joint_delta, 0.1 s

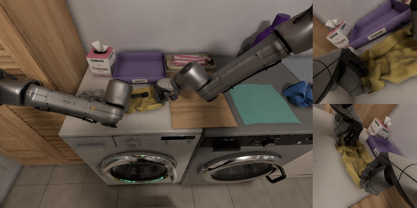R joints 101 44 -129 113 13 -22 104, 594 -26 35, 2 2 -100, 69 72 3, 0, tips 18 48 132, 25 60 135, 6 59 134, -11 57 131. L joints 70 50 -93 127 32 -91 121, 580 143 16, 3 2 -100, -94 -35 -4, 27, tips 15 -31 133, 24 -73 134, 7 -76 135, -11 -74 132. Torso joints 702. Base. Head 0 49. Camera 133 0 548, 66 0 -75, 0 -100 0

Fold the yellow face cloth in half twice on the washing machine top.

R500500500500500500500500t501512495i498491497m500497499r500500500 L498497497496493499501479t501485496i499509498m500506499r500503500 B500500500
